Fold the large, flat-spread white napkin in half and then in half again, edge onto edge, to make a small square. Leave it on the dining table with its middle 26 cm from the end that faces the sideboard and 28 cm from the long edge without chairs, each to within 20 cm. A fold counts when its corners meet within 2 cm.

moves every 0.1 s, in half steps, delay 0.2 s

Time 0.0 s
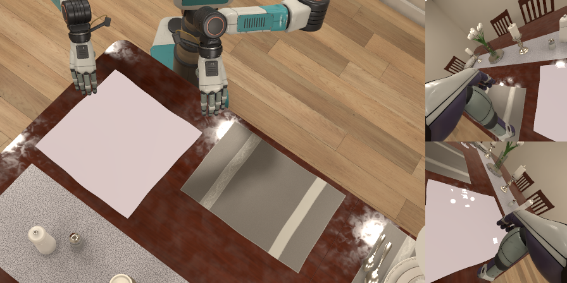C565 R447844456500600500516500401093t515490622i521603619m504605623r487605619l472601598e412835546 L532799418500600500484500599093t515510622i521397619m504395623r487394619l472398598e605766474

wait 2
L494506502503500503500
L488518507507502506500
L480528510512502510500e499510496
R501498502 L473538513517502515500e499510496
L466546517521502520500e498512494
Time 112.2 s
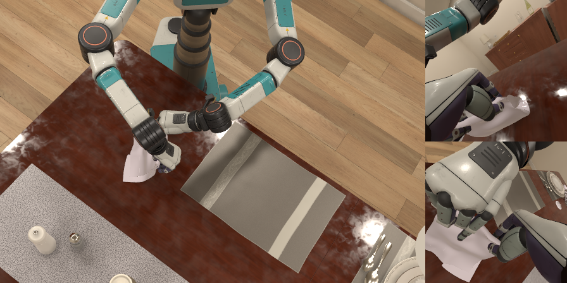C565 R506856391465594503593535492000t515536622i521552620m504549624r487548620l472550606e457801456 L506856418465593503593536492001t514464622i521448620m504449623r487452619l472425608e601819469

R533540496501502515500 L535538495501504515500
R528542496501504515500 L534540493501502515500
R526544494501504515500 L530544495503504514500
R521542494501504513500 L526544494502504512500
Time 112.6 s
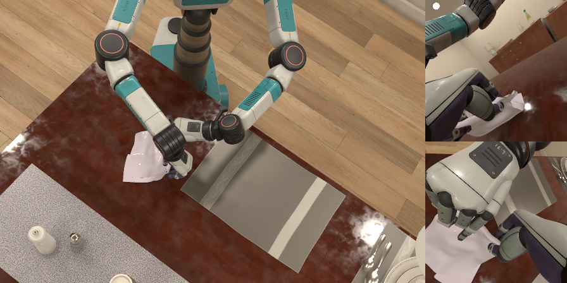C565 R513865390454589505588546491000t515536622i521552620m504549624r487548620l472550606e468803452 L514864416454588505588547490001t514464622i521448620m504449623r487452619l472425608e605829473

R516542496500504511500 L518542495502504510500e484520504
R511538496501502508500 L514538497501504508500e481512501
R507530497500502504500 L509528496
R506520498499502503500 L506520498501502502500
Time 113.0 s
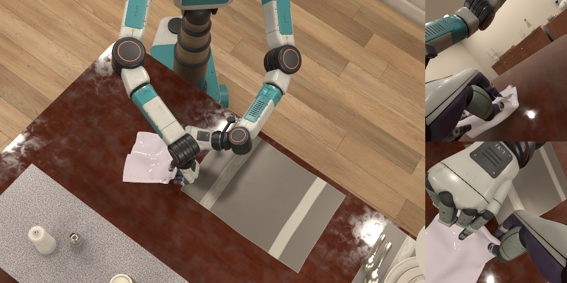C565 R518874389445583508583555488000t515536622i521552620m504549624r487548620l472550606e479808451 L520873415445583508583555489001t514464622i521448620m504449623r487452619l472425608e603836475

R502510499 L503510501
hold
hold
hold
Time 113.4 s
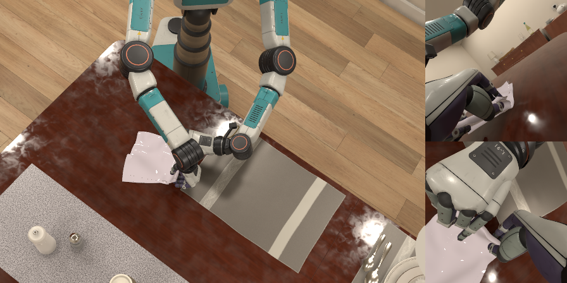C565 R519879388443582509581557487000t515536622i521552620m504549624r487548620l472550606e484810451 L521878415443582509581558487001t514464622i521448620m504449623r487452619l472425608e599837475

R494486502499500496500 L496488500499500496500
R488474502499500492500 L490476502499500492500
R482460503500500489500e459476505 L482462505498500488500
R478450504499502485500e448472505 L478452504497500486500
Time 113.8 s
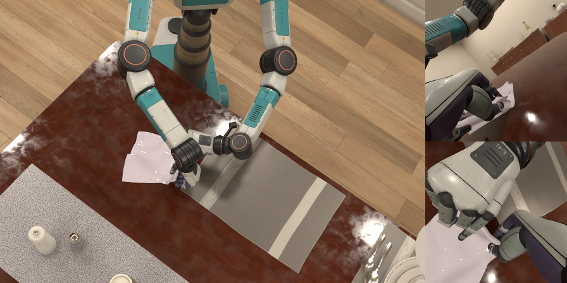C565 R519879388444583508582556487000t515536622i521552620m504549624r487548620l472550606e482810451 L521877414444583509582556487001t514464622i521448620m504449623r487452619l472425608e600836475

R476444505497502482500e439474509 L476444505498502484500
R472440506497502482500 L474440506497502482500
R473438508497502482500 L475438507497502480500
R476436509497504480500 L478438509497504480500
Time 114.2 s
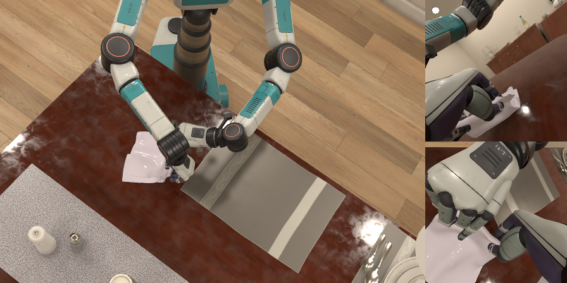C565 R514867389455589507588545486000t515536622i521552620m504549624r487548620l472550606e470804452 L516866415455589508588545485001t514464622i521448620m504449623r487452619l472425608e602829472

R476438509496504478500 L479438508497504480500e489436483
R478438509498504477500 L482440509496504478500
R484436508496506478500 L488438509494506479500
R488436509496508478500 L495436508494508479500
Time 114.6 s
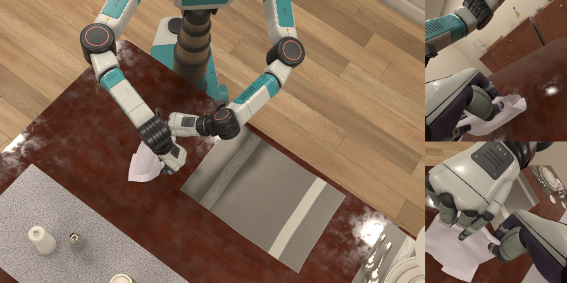C565 R509853390470595505594530482000t515536622i521552620m504549624r487548620l472550606e457801456 L512853417470595506594530482001t514464622i521448620m504449623r487452619l472425608e600817468

R497438510496508478500 L505438509496508478500
R508440510496510478500e472484515 L516440509497510480500
R522450513495512482500 L532450511495512482500
R532460516496514484500 L544460513494514485500
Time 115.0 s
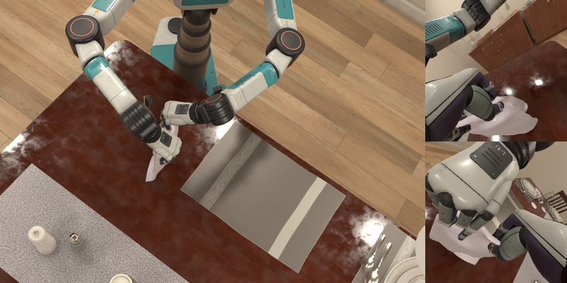C565 R508840392487599503596513476000t515536622i521552620m504549624r487548620l472550606e447798461 L512839419487599504596514476001t514464622i521448620m504449623r487452619l472425608e596803466

R539474519497514486500 L553474516495514487500e529468504
R545484521496514489500 L558484518498514488500e537474507
R549490522496514489500 L561492519498514488500
R549494522496514491500 L559496520496514491500
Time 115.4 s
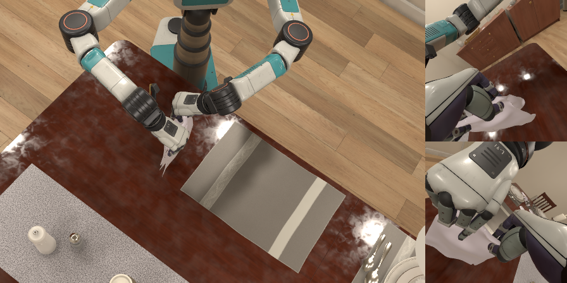C565 R515832396498600501594502465000t515536622i521552620m504549624r487548620l472550606e443796463 L523832421498600500594502466001t514464622i521448620m504449623r487452619l472425608e600795466

R548500524496512491500 L558500518497512493500
R550502524496512491500 L560502517497512493500
R549504522497512493500e503496497 L560504517497512493500e542492514
R551506521495510493500e509494495 L560506517497512493500
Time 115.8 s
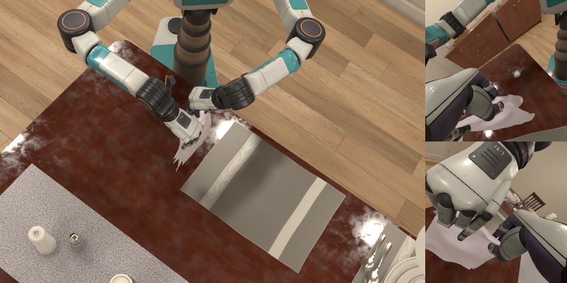C565 R527831401505600497590494456000t515536622i521552620m504549624r487548620l472550606e442797464 L536832425505600497590494457001t514464622i521448620m504449623r487452619l472425608e609793468

R548512524495510491500 L557510521495512491500
R539518528494512490500 L550518524494512490500
R511530534493512488500 L522532528493510488500
R484540536491508488500 L491542531493508488500
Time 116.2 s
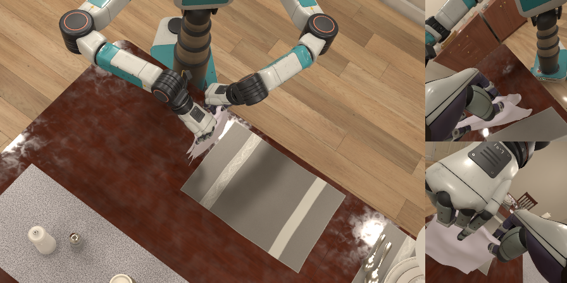C565 R538834406511599493585487449000t515536622i521552620m504549624r487548620l472550606e443796464 L550834430511599493585487449001t514464622i521448620m504449623r487452619l472425608e619792472

R468544534491504488500 L470544533493504488500
R463542531494500490500 L463542531494500490500
R458536531496498491500 L458536531495500493500
R453530533495500493500 L453530533495500493500e472500487
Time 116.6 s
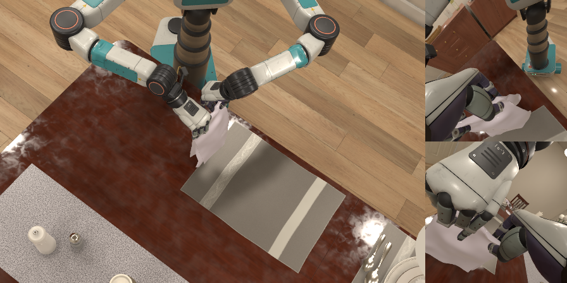C565 R534842413519597486580477445000t515536622i521552620m504549624r487548620l472550606e435802470 L548843436519597487581476446001t514464622i521448620m504449623r487452619l472425608e622794473

R449524535495500493500e452504553 L449524535495500491500e468492489
R450520537495500491500 L450520537495500491500
R450518537495500491500 L450518537495500493500
R449522535495500491500 L449522535495500491500
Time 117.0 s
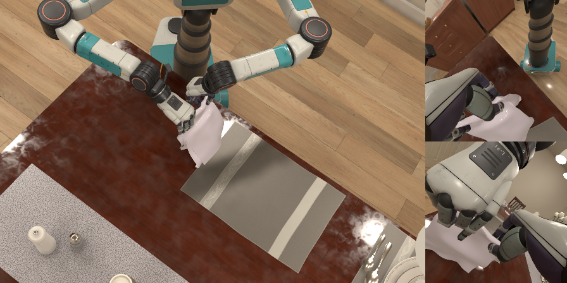C565 R524849420525595483579469447000t515536622i521552620m504550624r487548620l472550606e424805481 L537849443526595483579469447001t514464622i521448620m504449623r487452619l472425608e616794470

R450526532495498491500 L451526534493500492500
R453530533495498491500 L453528533493500492500
R458528531495500491500 L458528529495500493500
R464528524495500493500 L464528524496500495500e461500494
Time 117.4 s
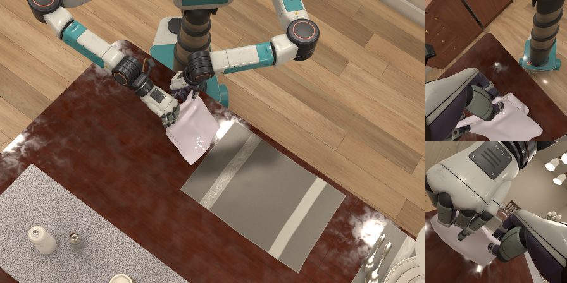C565 R513854427532592478577462449000t515536622i521552620m504550624r487548620l472550606e414805494 L526855450532592479577462449001t514464622i521448620m504449623r487452619l472425608e606794468

R473524519499500496500 L473524519496500495500
R482518514499500496500 L482516514
R492508507499500498500 L492508507
L499502503
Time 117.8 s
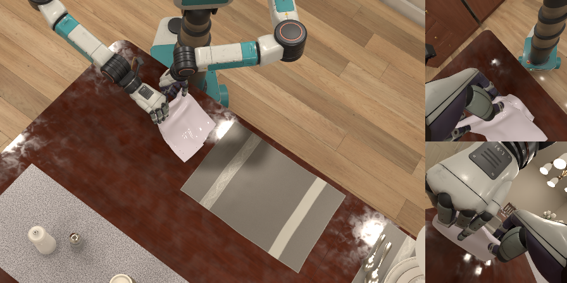C565 R506860432536590476575457450000t515536622i521552620m504550624r487548620l472550606e410805504 L519861455536590476575456450001t514464622i521448620m504449623r487452619l472425608e597794466

R500498500
hold
hold
hold
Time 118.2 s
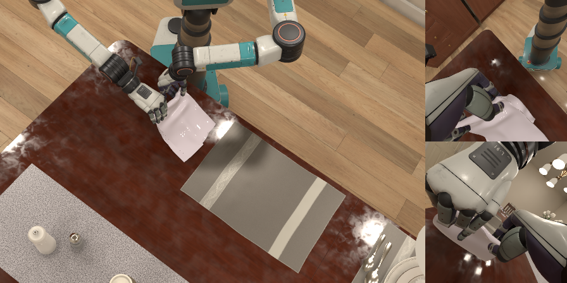C565 R505860433536590476575456450000t515536622i521552620m504550624r487548620l472550606e409805505 L519861456536590476575457450001t514464622i521448620m504449623r487452619l472425608e596795466

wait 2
Re500512504 L500500500499500498500
hold
Re500512504
hold
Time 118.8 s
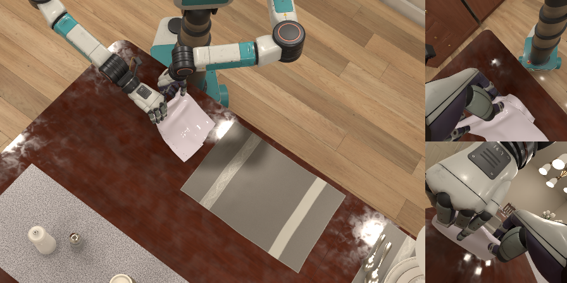C565 R505860432536590475575456450000t515536622i521552620m504550624r487548620l472550606e409806506 L519861456536590476575456450001t514464622i521448620m504449623r487452619l472425608e596795466

Re501514504 L501498502
hold
R501502502e501516504
Re500520506
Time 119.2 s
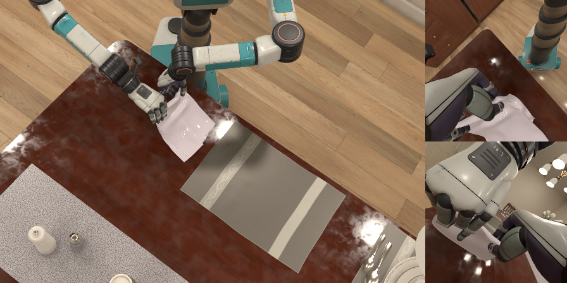C565 R505860432536590476575456450000t515536622i521552620m504550624r487548620l472550606e409808507 L519861456537590476574456450001t514464622i521448620m504449623r487452619l472425608e596795466

hold
Re500516506
Re501522508
Re501522508
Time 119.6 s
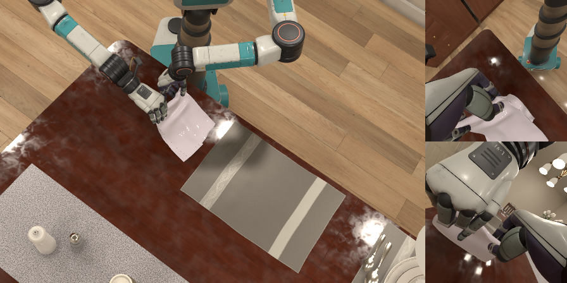C565 R505861433536590476575456450000t515536622i521552620m504550624r487548620l472550606e409811507 L519861456537590476574456450001t514464622i521448620m504449623r487452619l472425608e596795466

Re503524507
Re504528509
Re504528509
Re506536510
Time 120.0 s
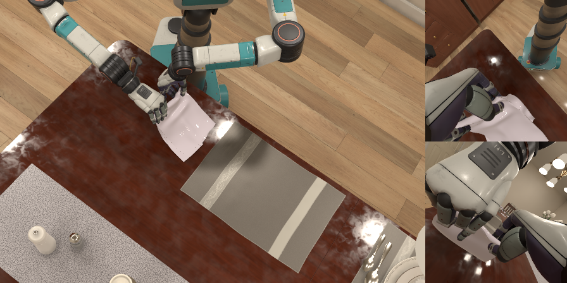C565 R505860432536590476575456450000t515536622i521552620m504550624r487548620l472550606e410816509 L519861456537590476574456450001t514464622i521448620m504449623r487452619l472425608e596795466

Re509544513
Re512550515
Re517554515
R497504503e510538515 L495504504
